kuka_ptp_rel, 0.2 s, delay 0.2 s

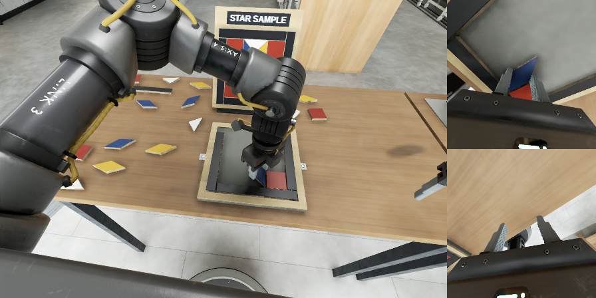R joints 128 70 -127 126 -81 10 -14, 380 -451 86, 0 1 -100, -39 -92 0, 62. L joints 105 -9 -112 96 -64 12 61, 445 -47 28, 0 0 -100, 73 -69 0, 37. Torso joints 679. Base. Head 8 52. Camera 125 10 522, 61 9 -79, 14 -99 0

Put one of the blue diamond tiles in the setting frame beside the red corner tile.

L: PTP_REL {A1 -0.03, A2 -0.12, A3 -0.02, A4 -0.17, A5 -0.01, A6 0.06, A7 -0.07}
L: GRIP(52.5)
